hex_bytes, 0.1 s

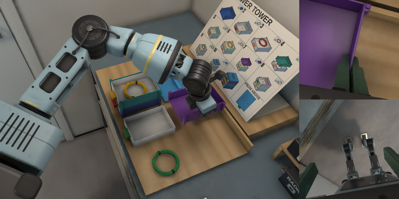R -99 456 25, 0 100 0, -25 0 -97, 110. L 184 718 518, 24 97 9, 39 -1 -92, 3. Camera 1644, 0 78 63, 100 0 0

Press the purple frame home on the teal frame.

8008008008008008000008027FF7F7800800800FFF
